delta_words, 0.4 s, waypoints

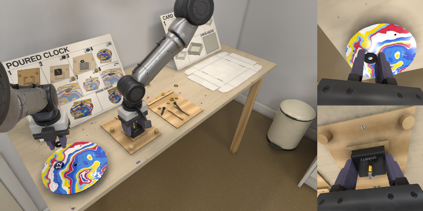R -84 587 598, 0 100 0, -73 0 -69, 55. L -308 531 468, 0 100 0, 97 0 23, 23. Base. Camera 624, 1 63 78, 100 -1 0

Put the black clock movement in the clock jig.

R down 7 close 10 L right 0 close 23 B500500500
